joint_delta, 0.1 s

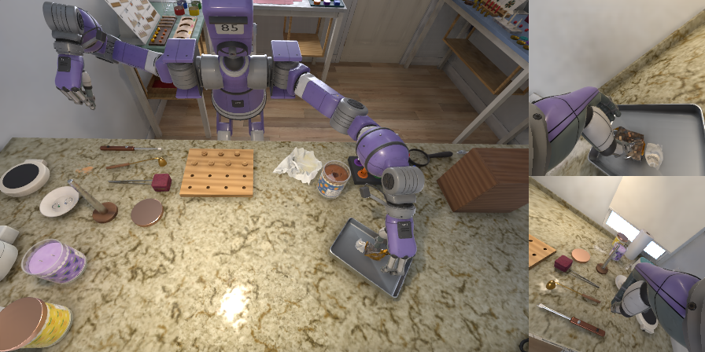R joints 117 114 -38 121 105 -92 21, 301 -433 208, 0 0 -100, 99 -12 0, 0, tips 13 42 124, 17 51 125, 6 45 63, -10 43 56. L joints 122 39 -71 38 76 -57 -4, 752 402 54, 12 3 -99, -99 0 -12, 50, tips 15 -14 125, 24 -79 126, 6 -79 125, -10 -40 66. Torso joints 331. Base. Camera 925 45 694, -57 6 -82, 5 100 4

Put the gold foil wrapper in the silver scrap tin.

R501502497501500502499500t503513495i502487495m500499501r500499501 L560490491484506442496499t500501500i500500500m500500500r500500500 T501 B500500500
